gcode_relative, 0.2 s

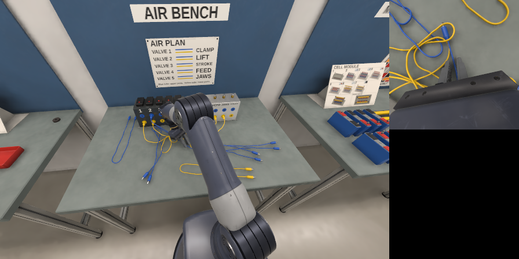R 521 136 15, -34 -36 -87, -72 70 -1, 15. Base. Camera 21 145 657, 69 -8 -72, -11 -99 0

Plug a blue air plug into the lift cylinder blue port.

G91 G1 X-0.4 Y0.3 Z0.2 A-0.1 B0.1 C0.0 S0.1
